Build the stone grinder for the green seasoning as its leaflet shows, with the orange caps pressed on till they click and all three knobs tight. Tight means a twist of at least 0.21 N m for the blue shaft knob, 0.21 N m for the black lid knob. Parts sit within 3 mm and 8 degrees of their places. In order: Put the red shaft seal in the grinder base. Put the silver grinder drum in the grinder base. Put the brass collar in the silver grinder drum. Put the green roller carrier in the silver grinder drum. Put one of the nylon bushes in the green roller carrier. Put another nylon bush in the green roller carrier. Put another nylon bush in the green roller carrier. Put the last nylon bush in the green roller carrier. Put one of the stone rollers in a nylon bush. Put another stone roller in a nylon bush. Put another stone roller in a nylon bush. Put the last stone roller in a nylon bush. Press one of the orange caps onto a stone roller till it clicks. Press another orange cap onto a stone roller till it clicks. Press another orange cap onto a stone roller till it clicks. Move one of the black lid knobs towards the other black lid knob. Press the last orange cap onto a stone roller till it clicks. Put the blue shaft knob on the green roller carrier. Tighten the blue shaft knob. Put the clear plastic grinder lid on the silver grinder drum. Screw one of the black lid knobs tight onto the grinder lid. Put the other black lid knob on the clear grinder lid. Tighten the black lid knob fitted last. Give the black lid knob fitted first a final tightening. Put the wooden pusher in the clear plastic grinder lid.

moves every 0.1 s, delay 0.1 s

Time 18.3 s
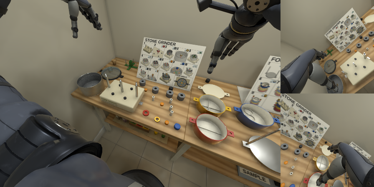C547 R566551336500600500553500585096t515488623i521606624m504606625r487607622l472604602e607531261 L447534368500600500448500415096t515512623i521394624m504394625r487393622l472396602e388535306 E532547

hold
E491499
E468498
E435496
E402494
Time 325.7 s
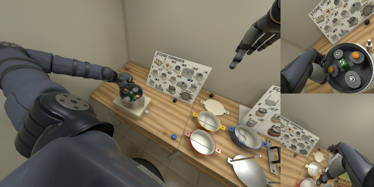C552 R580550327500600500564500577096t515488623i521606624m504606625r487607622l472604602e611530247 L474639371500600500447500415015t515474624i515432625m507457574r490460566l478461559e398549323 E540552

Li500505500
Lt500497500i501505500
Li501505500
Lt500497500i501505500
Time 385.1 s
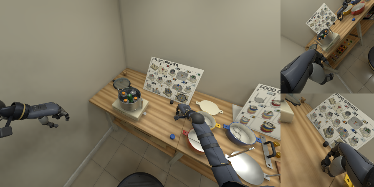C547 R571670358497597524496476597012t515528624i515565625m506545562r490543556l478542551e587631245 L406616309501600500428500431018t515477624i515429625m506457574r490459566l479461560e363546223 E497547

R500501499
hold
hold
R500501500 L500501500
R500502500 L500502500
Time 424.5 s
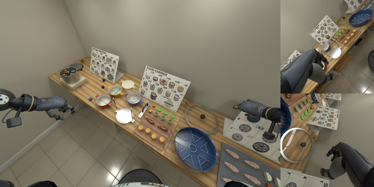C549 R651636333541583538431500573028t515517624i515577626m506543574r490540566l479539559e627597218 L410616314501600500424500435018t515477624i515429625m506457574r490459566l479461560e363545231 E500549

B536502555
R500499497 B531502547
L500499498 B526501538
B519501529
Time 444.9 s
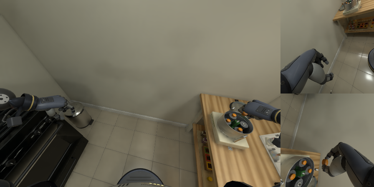C549 R641624322540583539431500572008t515529624i516561625m507545563r490543556l478542551e625596212 L410615314501600499424500435018t515477624i515429625m506457574r490459566l479461560e363545230 E500549

B505499485
B511499472
R501502501 L502501503 B517499462
B522499455
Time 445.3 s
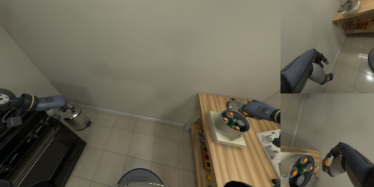C549 R641623323541583539431500572008t515529624i516561625m507545563r490543556l478542551e625596214 L411615315501600500424501435018t515477624i515429625m506457574r490459566l479461560e363545232 E500549

R501502503499501500500 B526498446
B530498439
L501499499 B532498434
R502500499 L501499500 B534498429
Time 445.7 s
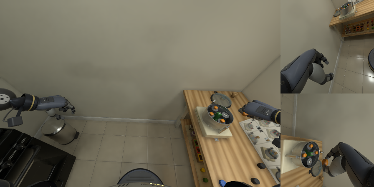C549 R641624322541583538431500573008t515529624i516561625m507545563r490543556l478542551e625596212 L411616315501600500424501435018t515477624i515429625m506457574r490459566l479461560e363545231 E500549

B535497424
Rt502509498i501492497 B536497423
B535497426
B533497430
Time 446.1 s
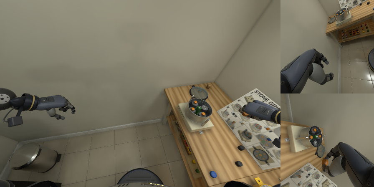C549 R641624322541583538431500573008t515530624i516561625m507545563r490543556l478542551e625596211 L411615315501600500424500435018t515477624i515429625m506457574r490459566l479461560e364545237 E500549

B531498434
L501499498 B528498442
R500499499 B524498450
R499499500 B519499459
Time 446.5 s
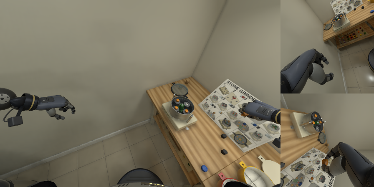C549 R641624322541583538431500573008t516530624i516561625m507545563r490543556l478542551e625596212 L411615315501600499424500435018t515477624i515429625m506457574r490459566l479461560e363545231 E500549

L499499498 B514499471
B508499481
R499499498
R499499499 L499500497
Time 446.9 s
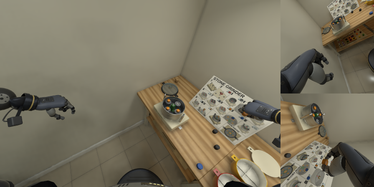C549 R641624322541583538431500573008t516530624i516561625m507545563r490543556l478542551e625596212 L411615314501600499424500435018t515477624i515429625m506457574r490459566l479461560e363545230 E500549

hold
hold
L500500501
Rt499509498
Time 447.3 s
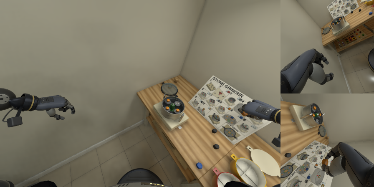C549 R641624323541583538431500573008t516530624i516561625m507545563r490543556l478542551e625596213 L411615315501600500424501435018t515477624i515429625m506457574r490459566l479461560e363545231 E500549

hold
hold
hold
hold
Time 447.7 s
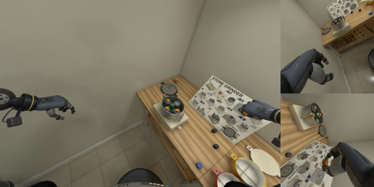C549 R641624322541583538431500573008t515530624i516561625m507545563r490543556l478542551e625596213 L410615314501600500424500435018t515477624i515429625m506457574r490459566l479461560e363545231 E500549

R497501503 B500500500
R493503506
R487505509500501500500
R481506512t501509498
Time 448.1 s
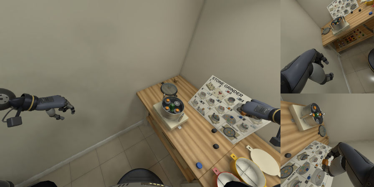C549 R639625324541583538431500573008t515530624i516561625m507545563r490543556l478542551e625596214 L410615314501600500424500435018t515477624i515429625m506457574r490459566l479461560e363545231 E500549

R477507516500502500500
R474509519
R473510519501502501500
R473510518501502501500
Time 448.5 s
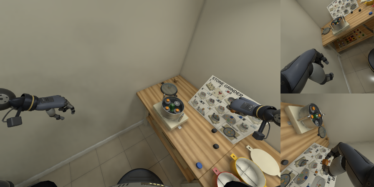C549 R630628330542583537433501574008t515530624i516561625m507545563r490543556l478542551e626597219 L410615315501600500424500435018t515477624i515429625m506457574r490459566l479461560e363545231 E500549

R473509518
R473509518500501500500
R473510518500502500500
R473510519500502501500
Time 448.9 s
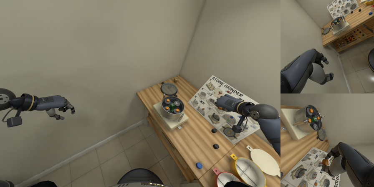C549 R618632338542583536435500576008t515530624i516561625m507545563r490543556l478542551e625600227 L410615315501600500424500435018t515477624i515429625m506457574r490459566l479461560e363545231 E500549

R474509519500502501500
R474509518t502509497i501492498
R473509518501501500500e481521521
R473509518501502500500
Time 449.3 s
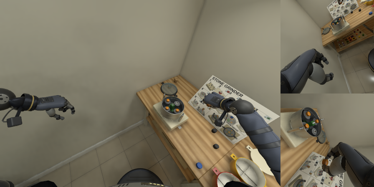C549 R606637346543584535437500578008t515530624i515561625m507545563r490543556l478542551e620608237 L410615314501600500424500435018t515477624i515429625m506457574r490459566l479461560e363545231 E500549

R473509518
R473510519500502501500
R473510519500502501500
R473510518500502500500
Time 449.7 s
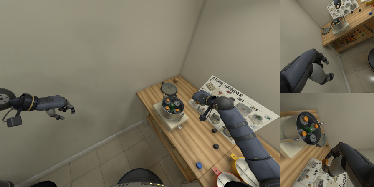C549 R595641354543584534440499580007t516531624i515562625m507545563r490543556l478542551e611616246 L410615315501600500424500435018t515477624i515429625m506457574r490459566l479461560e363545231 E500549

R474511517
R474513517501501500500
R475515516
R476517514
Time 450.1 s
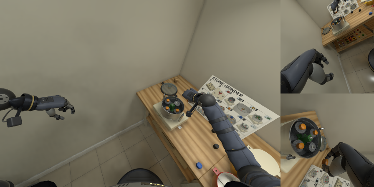C549 R583646362544584533442499581007t516531624i515562625m507545563r490543556l478542551e601621255 L410615314501600500424500435018t515477624i515429625m506457574r490459566l479461560e363545231 E500549

R479517512t500507498i502490497
R483516510
R488512507
R492508505
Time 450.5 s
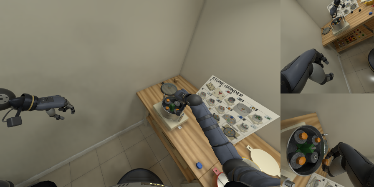C549 R574653368544583533442499581008t516530624i516561625m507545563r490543556l478542551e593624260 L410615314501600500424500435018t515477624i515429625m506457574r490459566l479461560e363545230 E500549

hold
R499500501
hold
hold
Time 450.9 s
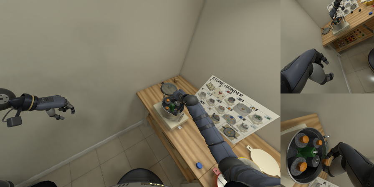C549 R572655369544583533442499581008t516530624i516561625m507545563r490543556l478542551e590625261 L410615314501600500424500435018t515477624i515429625m506457574r490459566l479461560e363545231 E500549

R500502500
R501503500
R500505500
R500506500499501501500
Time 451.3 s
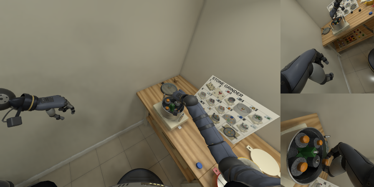C549 R572656369544583533442498581008t516530624i516561625m507545563r490543556l478542551e590625261 L410615314501600500424500435018t515477624i515429625m506457574r490459566l479461560e363545231 E500549

R500507500
R500506500
R499505500
R499503500
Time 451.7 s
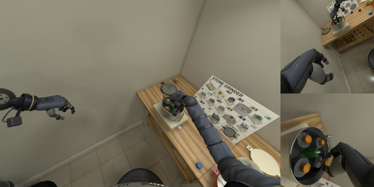C549 R572659369544584532442499582008t516530624i516561625m507545563r490543556l478542551e590625261 L410615314501600500424500435018t515477624i515429625m506457574r490459566l479461560e363545231 E500549

hold
R500500500
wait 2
R500501500
R500502500
R500503500
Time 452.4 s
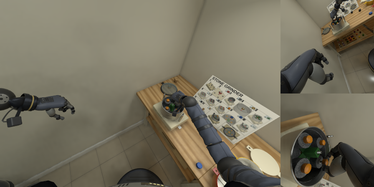C549 R571660369544584532442499582008t516530624i516561625m507545563r490543556l478542551e589626261 L410615314501600500424500435018t515477624i515429625m506457574r490459566l479461560e363545231 E500549

R500503500500500499500
R500503499
R500503499
R500504499
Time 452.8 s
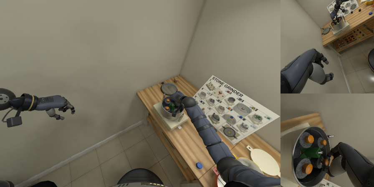C549 R571661369544584532442499582008t516530624i516561625m507545563r490543556l478542551e589626260 L410615314501600500424500435018t515477624i515429625m506457574r490459566l479461560e363545231 E500549

R500500500
R501499500500500500500
hold
hold
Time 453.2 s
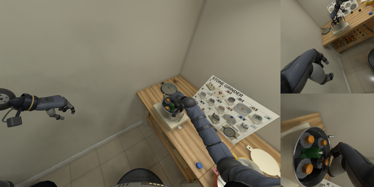C549 R571661369544584532442499582008t515530624i516561625m507545563r490543556l478542551e589626260 L410615314501600500424500435018t515477624i515429625m506457574r490459566l479461560e363545231 E500549

hold
hold
hold
hold
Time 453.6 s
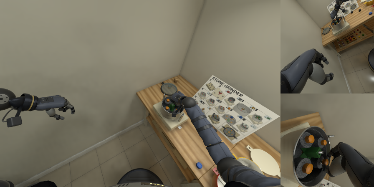C549 R571661369544584532442499582008t515530624i516561625m507545563r490543556l478542551e589626260 L410615315501600500424500435018t515477624i515429625m506457574r490459566l479461560e363545231 E500549

R501501500
hold
R500502500
hold
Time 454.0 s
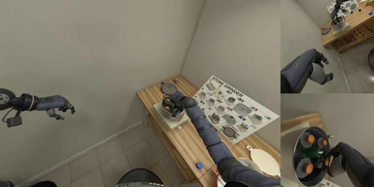C549 R572661369544584532442499582008t515530624i516561625m507545563r490543556l478542551e589626260 L410615315501600500424500435018t515477624i515429625m506457574r490459566l479461560e363545231 E500549

hold
hold
R501500500
hold
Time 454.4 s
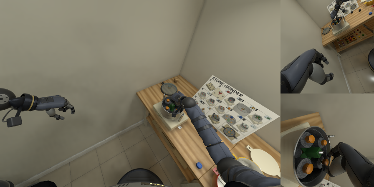C549 R571661369544583532442499582008t515530624i516561625m507545563r490543556l478542551e589626260 L410615315501600500424500435018t515477624i515429625m506457574r490459566l479461560e363545231 E500549

R500500500
R499499500
R499498501
R499500502
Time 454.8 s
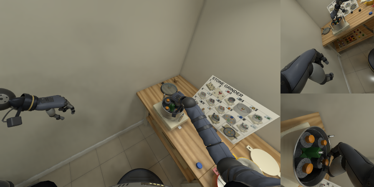C549 R571661369544584532442499582008t515530624i516561625m507545563r490543556l478542551e589626260 L410615314501600500424500435018t515477624i515429625m506457574r490459566l479461560e363545231 E500549

hold
R500501500
R500501500
R500502500
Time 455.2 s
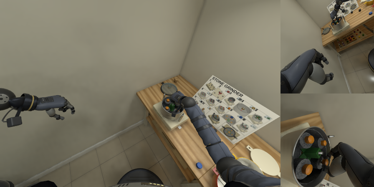C549 R571661370544584532442499582008t515530624i516561625m507545563r490543556l478542551e589626261 L410615314501600500424500435018t515477624i515429625m506457574r490459566l479461560e363545231 E500549

R500502500
R501502499t502509498i501492497
hold
R501502500
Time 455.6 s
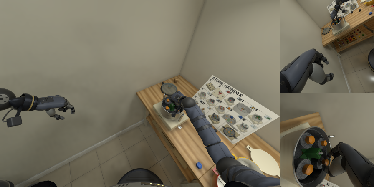C549 R571661369544584532442499582008t515530624i516561625m507545563r490543556l478542551e589626260 L410615315501600500424500435018t515477624i515429625m506457574r490459566l479461560e363545231 E500549

R501503500
R500503500
hold
hold
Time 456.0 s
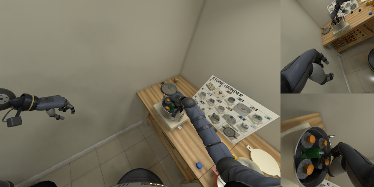C549 R571662369544583533442499582007t516531624i516561625m507545563r490543556l478542551e589626260 L410615315501600500424500435018t515477624i515429625m506457574r490459566l479461560e363545231 E500549

hold
hold
hold
hold
R501500500
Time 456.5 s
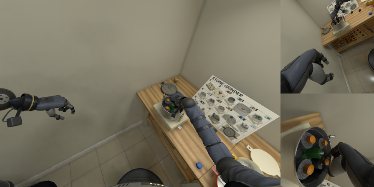C549 R571662369544583532442499582007t516531624i516561625m507545563r490543556l478542551e589626260 L410615315501600500424500435018t515477624i515429625m506457574r490459566l479461560e363545231 E500549

hold
hold
R499499501t500505499i500495499
Rt501506499i501494499l500500501
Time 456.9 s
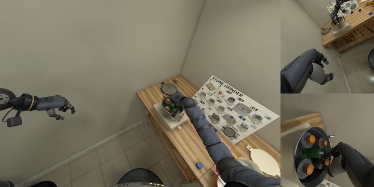C549 R571661369544584532442499582007t516531624i516561625m507545563r490543556l478542551e589626260 L410615315501600500424500435018t515477624i515429625m506457574r490459566l479461560e363545231 E500549

Rt501505499i501495499m500500501
R501499501r500500501
R502499501l501499501
R501500500
